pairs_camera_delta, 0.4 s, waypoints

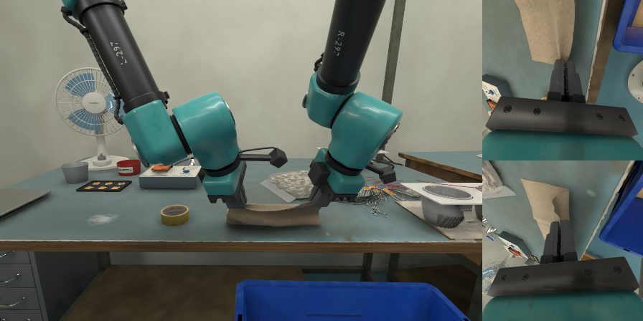R 165 82 526, -21 75 63, 19 66 -72, 2. L -10 82 510, 24 74 63, -19 67 -72, 3. Camera 277, 1 -97 -23

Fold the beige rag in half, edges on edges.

R: position x=-2 y=-8 z=+26 rotation rx=-7.9 ry=-0.9 rz=-0.8 grip=-2 | L: position x=-2 y=-9 z=+24 rotation rx=-8.0 ry=-0.8 rz=-0.9 grip=+2
